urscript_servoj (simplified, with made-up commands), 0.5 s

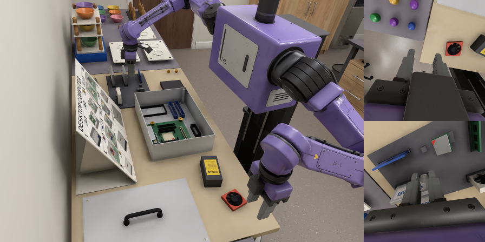R joints 56 99 102 114 -71 -81 58, 367 -478 80, 0 0 -100, 31 95 0, 19. L joints 138 130 51 140 -51 -146 71, 280 419 170, 0 0 -100, -7 -100 0, 40. Torso joints 786. Base. Camera 652 685 740, -35 -70 -62, -92 39 8
right: servoj([0.9793, 1.7222, 1.7786, 1.9848, -1.2477, -1.4063, 1.0039])
right: rq_move(203)
left: servoj([2.4013, 2.2706, 0.8839, 2.4424, -0.8826, -2.5396, 1.2363])
left: rq_move(147)
set_torso([0.786])
set_base([0.000, 0.000, 0.0000])

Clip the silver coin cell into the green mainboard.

right: servoj([1.0517, 1.6126, 1.8092, 2.2816, -1.2551, -1.6154, 0.7705])
right: rq_move(207)
